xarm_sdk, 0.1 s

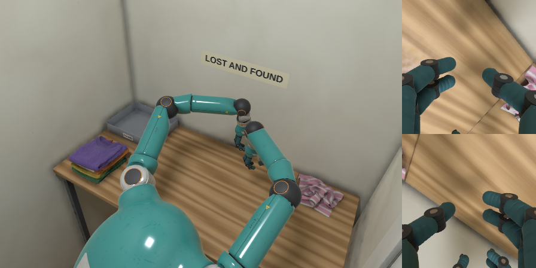R 592 111 962, 34 7 -94, -86 44 -28, 31, tips 0 -24 145, 12 23 147, -12 23 147. L 636 220 964, 28 -4 -96, 86 -43 27, 30, tips 0 24 146, 12 -23 147, -12 -23 147. Base. Camera -193 -503 1885, 47 62 -63, 81 -58 4
right.set_servo_cartesian([591.5, 111.4, 962.3, -163.7, 11.7, -113.7])
right.set_gripper_position(206)
right.move_thumb(0.0, -24.3, 145.4)
right.move_index(11.5, 23.2, 147.1)
right.move_middle(-11.5, 23.3, 146.8)
left.set_servo_cartesian([635.6, 220.1, 964.2, 164.1, -4.8, 64.6])
left.set_gripper_position(201)
left.move_thumb(0.0, 23.9, 145.6)
left.move_index(11.5, -22.7, 147.0)
left.move_middle(-11.5, -23.4, 147.0)
base.move(0.0, 0.0, 0.0)

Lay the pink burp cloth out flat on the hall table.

right.set_servo_cartesian([591.3, 112.2, 962.3, -163.6, 11.6, -113.7])
right.set_gripper_position(207)
right.move_thumb(0.0, -24.4, 145.4)
right.move_index(11.5, 23.1, 147.1)
right.move_middle(-11.5, 22.5, 146.4)
left.set_servo_cartesian([635.0, 221.0, 964.3, 163.9, -4.8, 64.6])
left.set_gripper_position(200)
left.move_index(11.5, -22.7, 147.5)
left.move_middle(-11.5, -23.3, 147.0)
base.move(2.5, -6.7, -3.4)
